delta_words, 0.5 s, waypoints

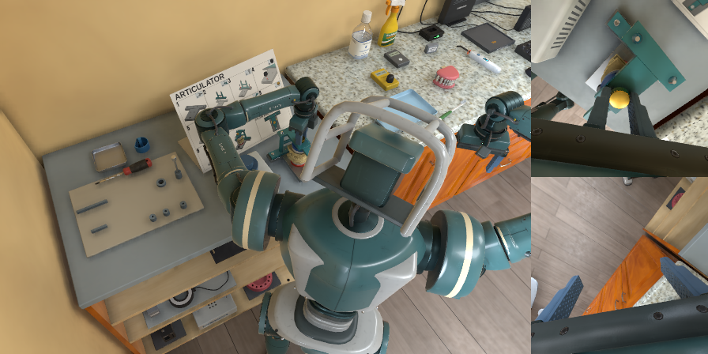R 556 831 673, 0 100 0, -97 0 25, 110. L 126 978 898, 0 100 0, 50 0 86, 26. Base. Camera 1119, 0 80 60, 100 -1 0

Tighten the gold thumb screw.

R right 0 L right 2 up 1 away 3 cw 48 close 26 B500500500
